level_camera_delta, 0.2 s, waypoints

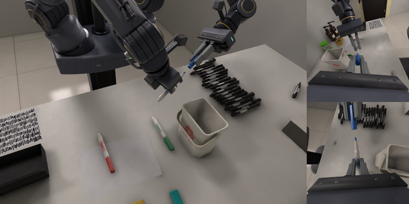R 79 422 460, 37 87 33, 67 0 -74, 13. L 161 366 534, -65 50 -58, -47 34 81, 13. Camera 556, 5 73 68, 100 -7 0

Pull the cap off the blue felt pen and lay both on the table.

R496502500499496500487 L497504499500503497487
